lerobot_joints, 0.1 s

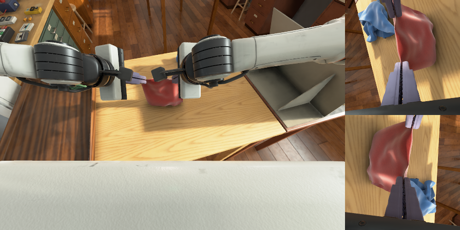R joints 94 27 -97 122 -130 76 6, 484 -11 164, 61 21 -77, 78 4 63, 2. L joints 108 51 -116 133 -131 52 4, 479 110 166, 60 -32 -73, -78 -3 -63, 3. Torso joints 357. Base. Head 0 60. Camera 137 0 509, 50 0 -87, 0 -100 0
{"right_j1.pos": 93.8, "right_j2.pos": 27.0, "right_j3.pos": -97.5, "right_j4.pos": 122.4, "right_j5.pos": -130.2, "right_j6.pos": 75.8, "right_j7.pos": 6.3, "right_grip.pos": 2, "left_j1.pos": 108.3, "left_j2.pos": 51.3, "left_j3.pos": -115.9, "left_j4.pos": 133.1, "left_j5.pos": -131.4, "left_j6.pos": 52.4, "left_j7.pos": 4.2, "left_grip.pos": 2, "t1.pos": 356.6, "forward.pos": 0.0, "left.pos": 0.0, "turn_left.pos": 0.0, "pan.pos": 0.1, "tilt.pos": 59.9}

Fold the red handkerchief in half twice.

{"right_j1.pos": 93.5, "right_j2.pos": 27.1, "right_j3.pos": -98.6, "right_j4.pos": 121.9, "right_j5.pos": -135.7, "right_j6.pos": 75.2, "right_j7.pos": 6.8, "right_grip.pos": 0, "left_j1.pos": 107.6, "left_j2.pos": 51.0, "left_j3.pos": -116.4, "left_j4.pos": 131.9, "left_j5.pos": -137.1, "left_j6.pos": 51.6, "left_j7.pos": 5.8, "left_grip.pos": 0, "t1.pos": 357.1, "forward.pos": 0.0, "left.pos": -0.1, "turn_left.pos": 0.0, "pan.pos": 0.1, "tilt.pos": 59.9}
